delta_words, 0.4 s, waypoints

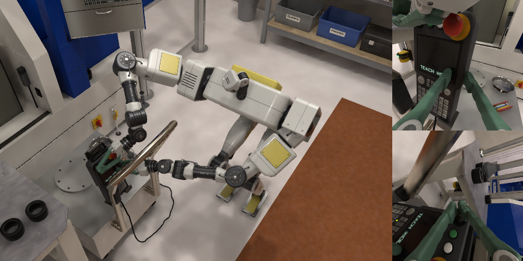R -457 1463 1129, -70 44 -57, -40 -90 -19, 3. L -389 1571 1233, -96 22 16, 19 10 98, 29. Camera 2269, 0 73 69, 100 0 0

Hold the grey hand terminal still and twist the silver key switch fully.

R left 1 tipaway 0 open 18 L left 1 away 1 tipaway 0
